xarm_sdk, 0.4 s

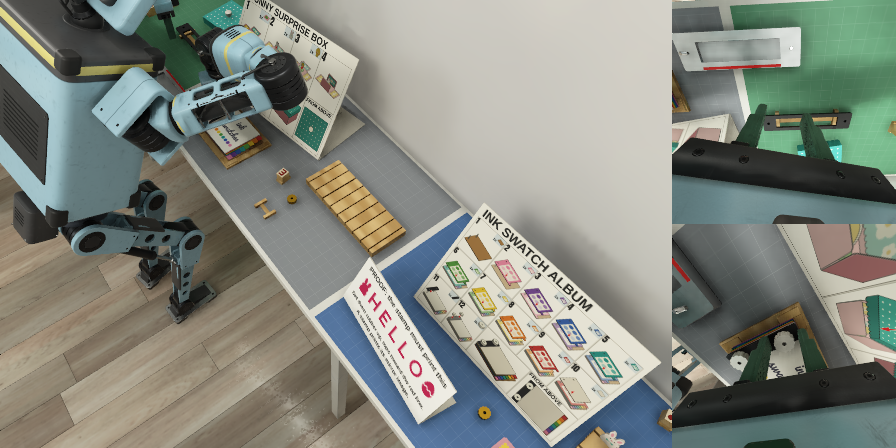R 347 -151 51, 0 -1 -100, 92 -38 0, 37. L 369 120 149, 0 0 -100, 40 92 0, 46. Base. Camera -216 -1158 1168, 38 38 -84, 71 -70 0
right.set_servo_cartesian([346.8, -151.2, 50.9, 179.9, 0.3, 67.5])
right.set_gripper_position(289)
left.set_servo_cartesian([368.6, 119.7, 148.6, -180.0, 0.1, 156.6])
left.set_gripper_position(355)
base.move(0.0, 0.0, 0.0)

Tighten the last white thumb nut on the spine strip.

right.set_servo_cartesian([346.7, -151.2, 51.7, 179.8, 0.3, 118.7])
right.set_gripper_position(284)
left.set_servo_cartesian([368.6, 119.6, 149.4, -180.0, 0.2, 156.6])
base.move(-0.2, 0.2, 0.0)
